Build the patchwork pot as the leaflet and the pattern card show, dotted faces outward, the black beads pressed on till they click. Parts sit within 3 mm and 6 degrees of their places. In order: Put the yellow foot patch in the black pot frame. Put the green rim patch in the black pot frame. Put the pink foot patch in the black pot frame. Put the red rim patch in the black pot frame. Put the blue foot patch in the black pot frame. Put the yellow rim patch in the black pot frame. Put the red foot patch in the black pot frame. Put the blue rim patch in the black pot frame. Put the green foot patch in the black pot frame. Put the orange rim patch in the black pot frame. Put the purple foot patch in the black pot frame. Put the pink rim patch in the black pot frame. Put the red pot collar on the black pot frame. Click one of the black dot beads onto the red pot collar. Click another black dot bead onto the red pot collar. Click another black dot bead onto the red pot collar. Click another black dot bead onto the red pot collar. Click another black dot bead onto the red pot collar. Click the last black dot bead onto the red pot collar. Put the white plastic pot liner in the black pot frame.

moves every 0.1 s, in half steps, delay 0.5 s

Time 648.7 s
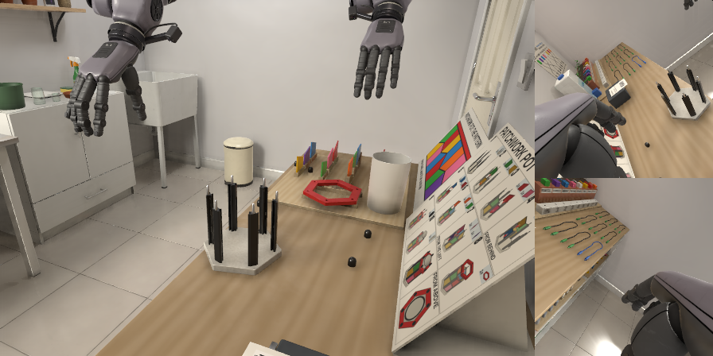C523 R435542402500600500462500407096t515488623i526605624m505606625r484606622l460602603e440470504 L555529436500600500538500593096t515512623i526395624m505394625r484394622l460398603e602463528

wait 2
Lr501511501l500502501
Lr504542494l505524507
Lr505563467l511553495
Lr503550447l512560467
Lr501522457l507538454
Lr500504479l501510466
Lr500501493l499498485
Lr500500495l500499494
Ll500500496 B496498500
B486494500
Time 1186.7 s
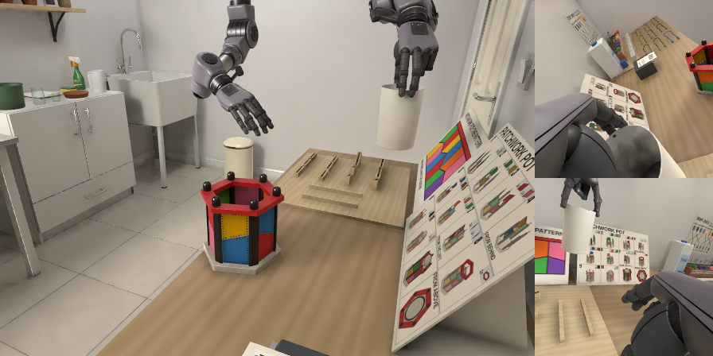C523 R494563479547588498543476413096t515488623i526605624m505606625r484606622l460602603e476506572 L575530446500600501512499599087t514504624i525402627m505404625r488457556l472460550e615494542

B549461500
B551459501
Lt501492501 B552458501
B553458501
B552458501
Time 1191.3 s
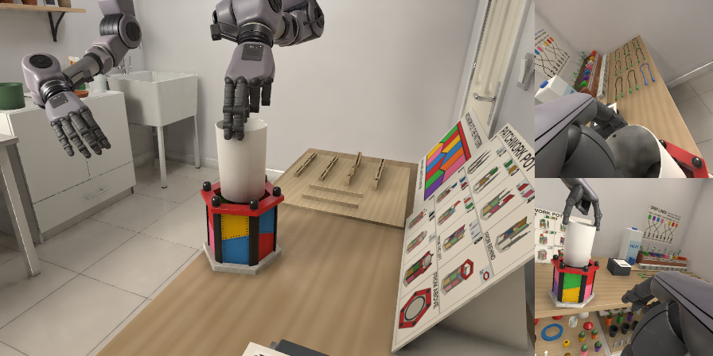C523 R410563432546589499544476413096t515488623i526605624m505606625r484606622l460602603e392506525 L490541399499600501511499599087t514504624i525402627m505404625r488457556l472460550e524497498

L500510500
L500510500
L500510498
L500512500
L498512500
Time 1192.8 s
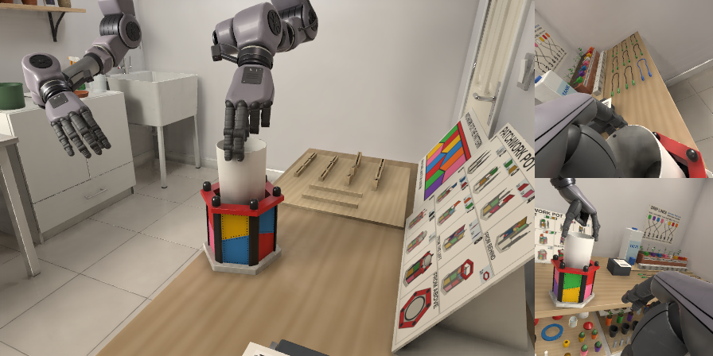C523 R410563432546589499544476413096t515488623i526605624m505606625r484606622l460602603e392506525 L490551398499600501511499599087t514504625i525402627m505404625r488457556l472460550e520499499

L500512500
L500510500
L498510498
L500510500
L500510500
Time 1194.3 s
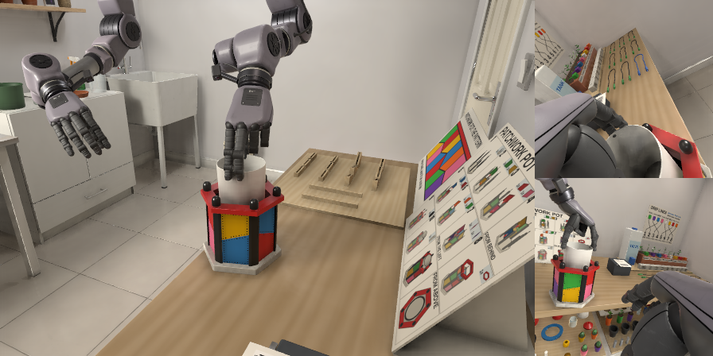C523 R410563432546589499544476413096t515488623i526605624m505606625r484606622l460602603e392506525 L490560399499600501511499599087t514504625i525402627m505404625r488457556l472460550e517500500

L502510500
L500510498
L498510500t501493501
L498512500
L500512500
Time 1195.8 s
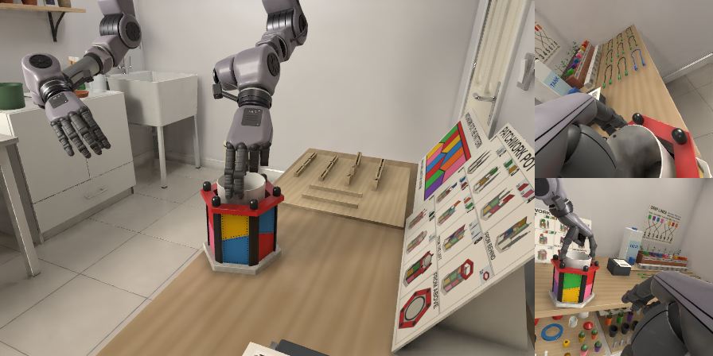C523 R410563432546589499544476413096t515488623i526605624m505606625r484606622l460602603e392506525 L490568398499600501511499599087t515504625i525402627m505404625r488457556l472460550e514501499

hold
hold
hold
hold
L498500500498500500500
L498502502
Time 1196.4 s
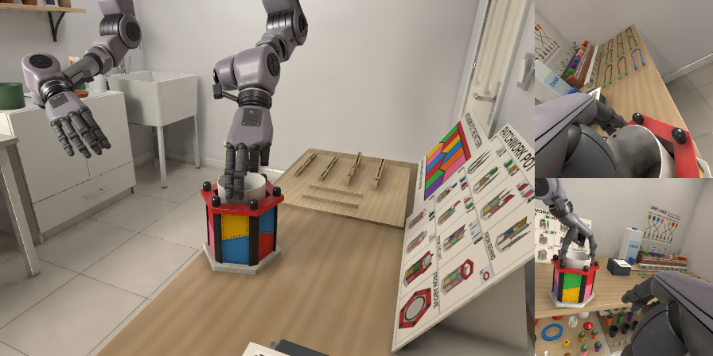C523 R410563432546589499544476413096t515488623i526605624m505606625r484606622l460602603e392506525 L490568398499600501511499599087t514504624i525402627m505404625r488457556l472460551e514501499

L498504502
L498504502
L496502500
L496502500
L498502500
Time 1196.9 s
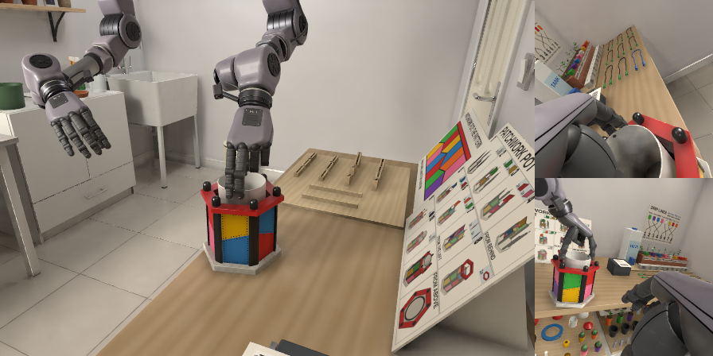C523 R410563432546589499544476413096t515488623i526605624m505606625r484606622l460602603e392506525 L490568398498600500511500599087t514504624i525402627m505404625r488457556l472460550e514501499

L500502502
L500502502
L500502500
L500502500
L500502500
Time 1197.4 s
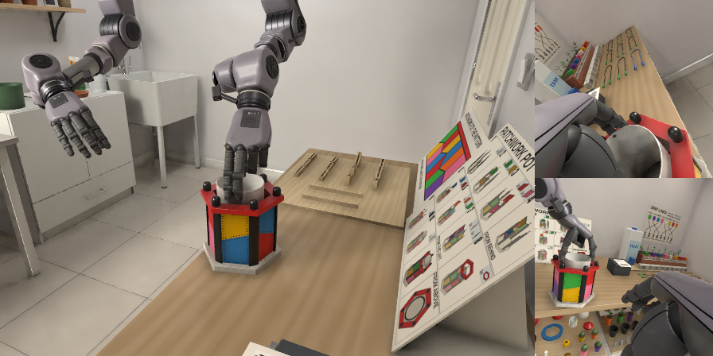C523 R410563432546589499544476413096t515488623i526605624m505606625r484606622l460602603e392506525 L490569399498600500511500599087t514504624i525402627m505404625r488457556l472460550e513502499

L500502500
L500502498
L500502498
L500502500
L500502500
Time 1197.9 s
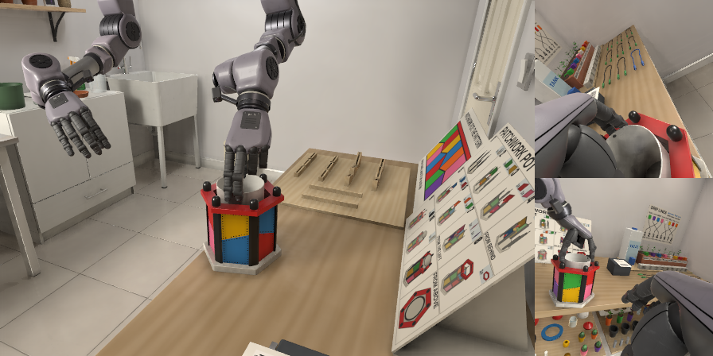C523 R410563432546589499544476413096t515488623i526605624m505606625r484606622l460602603e392506525 L490570399498600500511500599087t514504624i525402627m505404625r488457556l472460550e513502500

L500504500
hold
L500502500
L500502500
hold
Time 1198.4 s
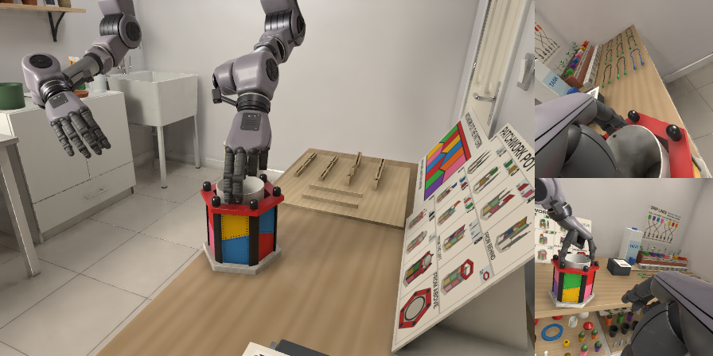C523 R410563432546589499544476413096t515488623i526605624m505606625r484606622l460602603e392506525 L490570399498600500511500599087t514504624i525402627m505404625r488457556l472460550e512502499

hold
hold
L500502500
hold
L500500500
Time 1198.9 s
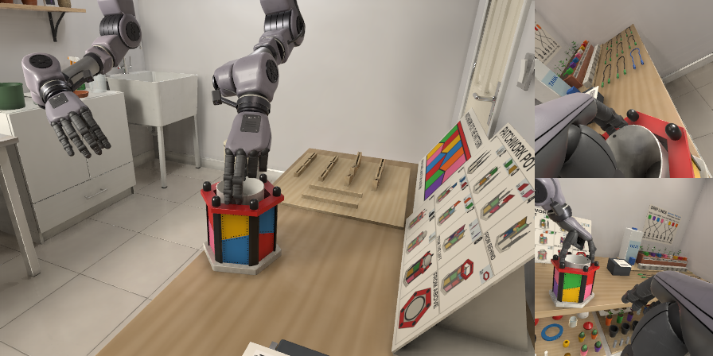C523 R410563432546589499544476413096t515488623i526605624m505606625r484606622l460602603e392506525 L490571399498600500511500599087t514504624i525402627m505404625r488457556l472460550e512502499

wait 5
Lt501492501i500501500
Lt501496501m500504500
Lt500501500i500499500m500500501
Lm500499500
Li500499500m500499500
Lt500500501i500499500m500499500
Lt500501500i500499500m500498500
Lt500506499i500498500m500494500r500501501l500500501
Lt500506498i500496499m500491500r500502505l500501504
Lt501505499i500496499m500493500r500501505
Lt501502500i500496499m500497500r500501505l500501504
Li500497499r500501505l500501504
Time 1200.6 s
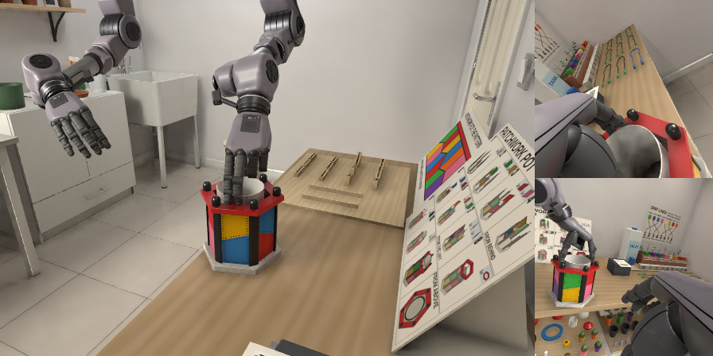C523 R410563432546589499544476413096t515488623i526605624m505606625r484606622l460602603e392506525 L490571399498600500511500599090t514507624i525401626m505402625r488457556l472460550e512502499

Lr500501504l500501504
Lr500501503l500501503
Ll500501502
hold
hold
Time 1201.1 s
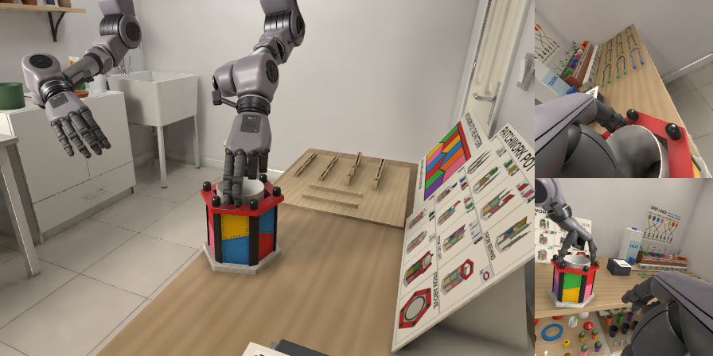C523 R410563432546589499544476413096t515488623i526605624m505606625r484606622l460602603e392506525 L490571399498600500511500599096t515513623i526397625m505393625r488458561l473461555e512502499

hold
L500490502
L500478502
L500470500
L498464500
L498468500
L500474500
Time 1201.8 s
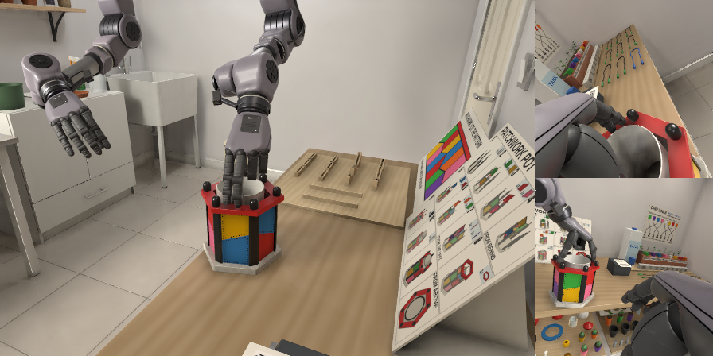C523 R410563432546589499544476413096t515488623i526605624m505606625r484606622l460602603e392506525 L490571399498600500511500599096t515513623i526395625m505393625r489460566l473463559e512502499

L504470500
L510462499
L520458498
L528458498
L534460499
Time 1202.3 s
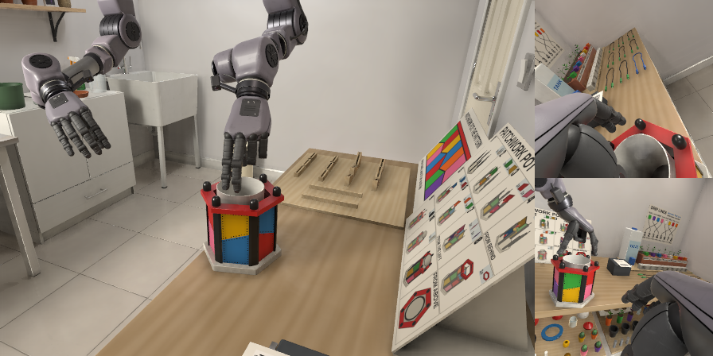C523 R410563432547589499544476413096t515488623i526605624m505606625r484606622l460602603e392506525 L489563399498600500511500599096t515513623i526395624m505393625r489460566l473463559e515501500

L538460497500500498500
L540464497
L540464497
L538468499500502500500
L534470497
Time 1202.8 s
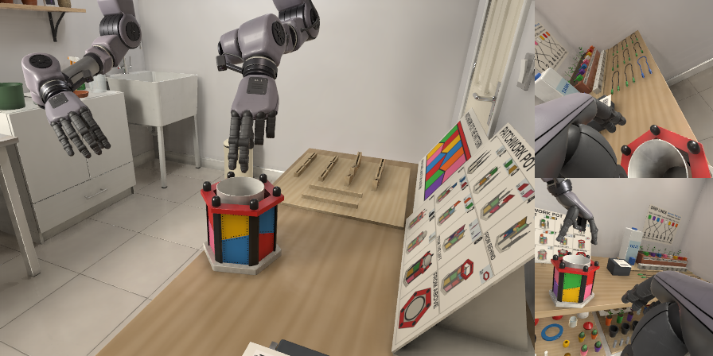C523 R410563432547589499544476413096t515488623i526605624m505606625r484606622l460602603e392506525 L494552399498600500511500599096t515513623i526395624m505393625r489460566l473463559e527496499

L526476498
L518482498
L508490499
hold
hold
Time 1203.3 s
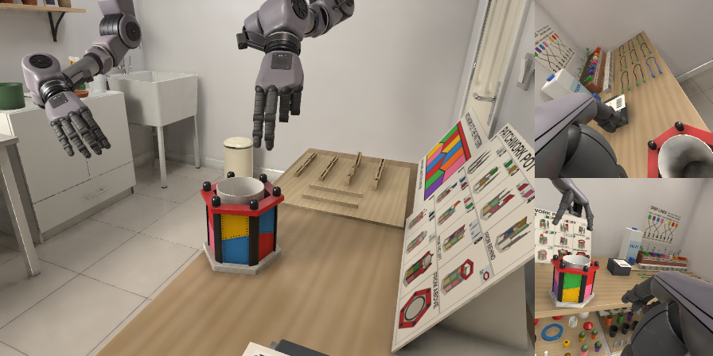C523 R410563432547589499544476413096t515488623i526605624m505606625r484606622l460602603e392506525 L504543398499600500511500599096t515513623i526395624m505393625r489460566l473463559e544485495

hold
hold
hold
hold
hold
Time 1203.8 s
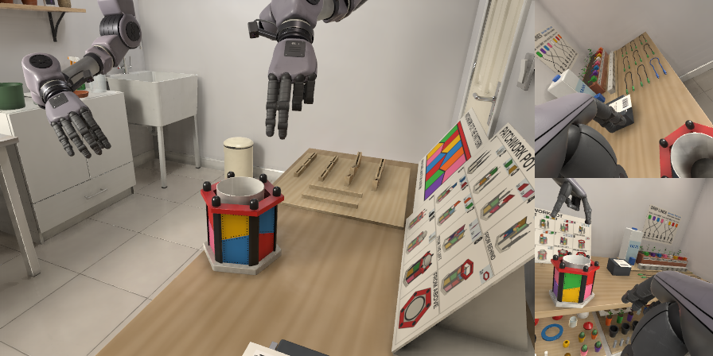C523 R410563432546589499544476413096t515488623i526605624m505606625r484606622l460602603e392506525 L508539398499600500512500599096t515513623i526395624m505393625r489460566l473463559e554476491

hold
hold
hold
hold
hold
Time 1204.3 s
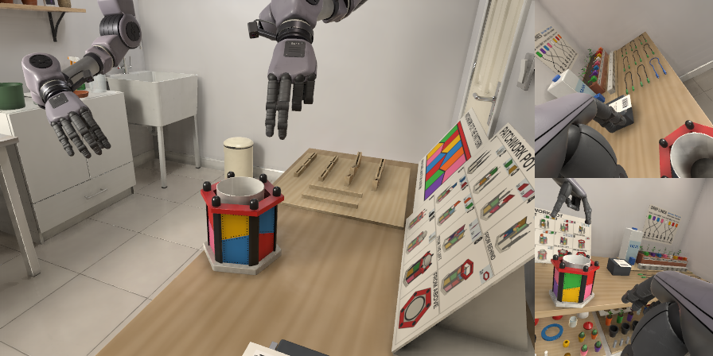C523 R410563432546589499544476413096t515488623i526605624m505606625r484606622l460602603e392506525 L508539398499600500512500599096t515513623i526395624m505393625r489460566l473463559e554476491

hold
hold
hold
hold
hold
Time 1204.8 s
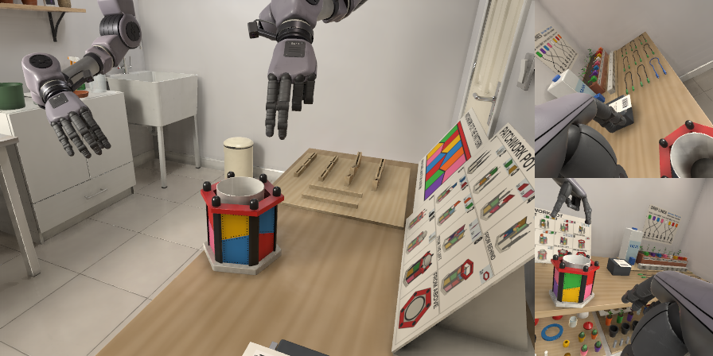C523 R410563432546589499544476413096t515488623i526605624m505606625r484606622l460602603e392506525 L508539398499600500512500599096t515513623i526395624m505393625r489460566l473463559e554476491

done
